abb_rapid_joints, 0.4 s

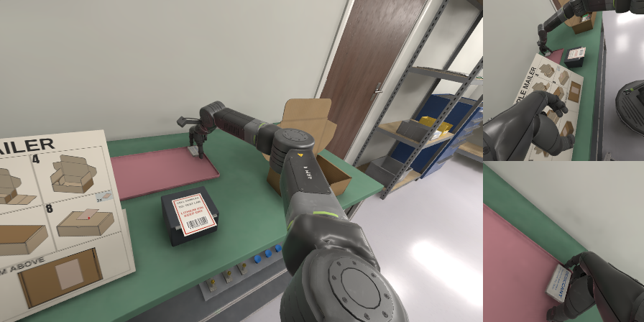R joints 101 65 -95 56 80 -52 21, 612 -615 24, 0 0 -100, 90 -43 0, 59, tips 15 -3 124, 15 98 125, 7 43 74, -10 40 66, -21 39 59. L joints 116 34 -66 97 112 -93 -3, 430 77 264, -5 17 -98, -25 95 17, 41, tips 15 -19 124, 24 -75 125, 7 -75 125, -10 -40 66, -21 -39 59. Torso joints 180. Base. Head -58 28. Camera 128 -80 461, 37 -75 -55, -84 -52 14
T_ROB_R: MoveAbsJ [101.3,65.2,-95.1,55.8,80.1,-51.9,20.8], vmax, fine, tool0;
T_ROB_R: g_MoveTo 59.0;
T_ROB_R: Set_thumb [14.9,-3.3,124.5];
T_ROB_R: Set_index [14.9,98.1,125.4];
T_ROB_R: Set_middle [6.6,43.4,74.3];
T_ROB_R: Set_ring [-9.5,40.4,65.9];
T_ROB_R: Set_little [-20.8,39.2,59.4];
T_ROB_L: MoveAbsJ [116.1,33.8,-66.3,97.1,112.1,-92.7,-3.0], vmax, fine, tool0;
T_ROB_L: g_MoveTo 41.5;
T_ROB_L: Set_thumb [14.7,-18.5,124.2];
T_ROB_L: Set_index [23.6,-75.1,125.2];
T_ROB_L: Set_middle [6.8,-74.9,125.4];
T_ROB_L: Set_ring [-9.8,-40.0,65.9];
T_ROB_L: Set_little [-21.5,-39.0,59.3];
Set_torso [179.8];
Set_base [0.0,0.0,0.0];
Set_head [-58.4,28.4];

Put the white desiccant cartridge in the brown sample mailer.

T_ROB_R: MoveAbsJ [100.6,66.3,-95.3,58.1,79.3,-51.4,22.5], vmax, fine, tool0;
T_ROB_R: g_MoveTo 58.0;
T_ROB_R: Set_thumb [15.5,-3.8,124.5];
T_ROB_R: Set_index [14.8,95.6,124.9];
T_ROB_R: Set_middle [6.6,43.4,74.4];
T_ROB_R: Set_ring [-10.2,40.4,66.3];
T_ROB_R: Set_little [-20.5,39.2,59.3];
T_ROB_L: MoveAbsJ [116.1,33.6,-66.3,96.9,112.0,-92.7,-3.1], vmax, fine, tool0;
T_ROB_L: g_MoveTo 41.3;
T_ROB_L: Set_thumb [14.8,-18.3,124.2];
T_ROB_L: Set_index [23.6,-75.2,125.2];
T_ROB_L: Set_middle [6.8,-74.9,125.3];
T_ROB_L: Set_ring [-9.9,-39.9,65.9];
T_ROB_L: Set_little [-21.2,-39.1,59.1];
Set_base [-0.1,0.0,0.0];
